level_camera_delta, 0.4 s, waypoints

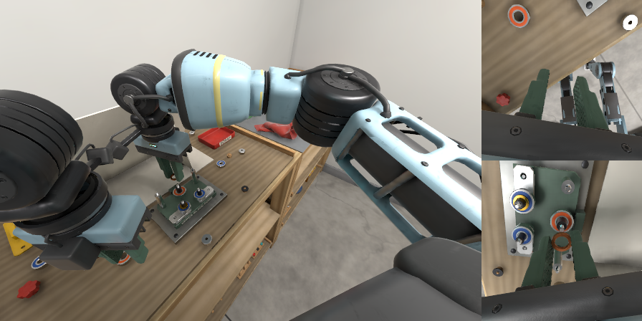R -168 313 302, 0 100 0, -94 0 33, 22. L -177 289 105, 0 100 0, 100 0 1, 30. Base. Camera 1291, 0 66 75, 100 0 0

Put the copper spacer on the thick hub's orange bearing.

R499522499500500500478 L500500500 B500500500
